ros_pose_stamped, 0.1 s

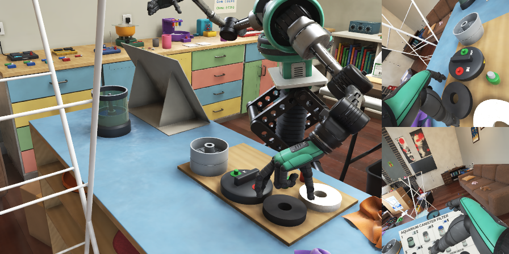R 520 -67 393, -14 85 -51, 97 22 12, 96, tips 15 -12 123, 21 106 124, 4 106 125, -13 107 122, -28 104 102. L 136 752 66, 3 12 -99, -100 5 -2, 96, tips 15 10 123, 24 -103 125, 6 -105 125, -10 -40 66, -22 -39 59. Base. Camera 309 1463 526, 6 -92 -39, -100 -7 1
right_pose: {position: {x: 0.5202, y: -0.0671, z: 0.3934}, orientation: {x: -0.518, y: -0.698, z: -0.346, w: 0.355}}
right_gripper: {position: 0.0960}
right_thumb: {thumb_x: 0.0150, thumb_y: -0.0120, thumb_z: 0.1231}
right_index: {index_x: 0.0211, index_y: 0.1056, index_z: 0.1242}
right_middle: {middle_x: 0.0040, middle_y: 0.1062, middle_z: 0.1253}
right_ring: {ring_x: -0.0125, ring_y: 0.1067, ring_z: 0.1216}
right_little: {little_x: -0.0281, little_y: 0.1044, little_z: 0.1022}
left_pose: {position: {x: 0.1363, y: 0.7523, z: 0.0660}, orientation: {x: -0.689, y: 0.722, z: 0.033, w: 0.050}}
left_gripper: {position: 0.0960}
left_thumb: {thumb_x: 0.0148, thumb_y: 0.0102, thumb_z: 0.1233}
left_index: {index_x: 0.0238, index_y: -0.1030, index_z: 0.1251}
left_middle: {middle_x: 0.0061, middle_y: -0.1052, middle_z: 0.1255}
left_ring: {ring_x: -0.0100, ring_y: -0.0404, ring_z: 0.0660}
left_little: {little_x: -0.0216, little_y: -0.0389, little_z: 0.0593}
base: {forward: 0.0000, left: 0.0000, turn_left: 0.000}

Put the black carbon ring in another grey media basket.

right_pose: {position: {x: 0.5204, y: -0.0672, z: 0.3933}, orientation: {x: -0.518, y: -0.697, z: -0.346, w: 0.355}}
left_pose: {position: {x: 0.1350, y: 0.7528, z: 0.0554}, orientation: {x: -0.689, y: 0.722, z: 0.034, w: 0.050}}
left_thumb: {thumb_x: 0.0149, thumb_y: 0.0112, thumb_z: 0.1230}
left_index: {index_x: 0.0237, index_y: -0.1059, index_z: 0.1242}
left_middle: {middle_x: 0.0060, middle_y: -0.1060, middle_z: 0.1253}
left_ring: {ring_x: -0.0101, ring_y: -0.0403, ring_z: 0.0654}
left_little: {little_x: -0.0211, little_y: -0.0392, little_z: 0.0593}
base: {forward: 0.0001, left: 0.0001, turn_left: 0.000}
